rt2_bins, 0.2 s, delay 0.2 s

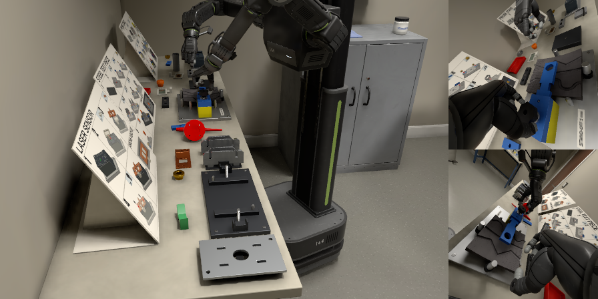R 398 -246 136, 0 -1 -100, 53 85 -1, 20, tips 13 17 90, 14 62 92, 5 37 62, -8 34 56, -18 33 50. L 456 -21 108, -1 -1 -100, -49 87 0, 26, tips 14 -13 104, 12 -66 105, 5 -38 59, -8 -33 54, -18 -33 48. Base. Camera 1083 1339 644, -41 -78 -47, -89 47 0

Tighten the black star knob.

0 128 128 128 128 128 128 191 128 128 128 128 128 128 128 128 128 128 128 128 128 128 128 128 128 128 128 128 128 232 126 127 128 130 129 128 128 128 128 128 128 128 128 128 128 128 128 128
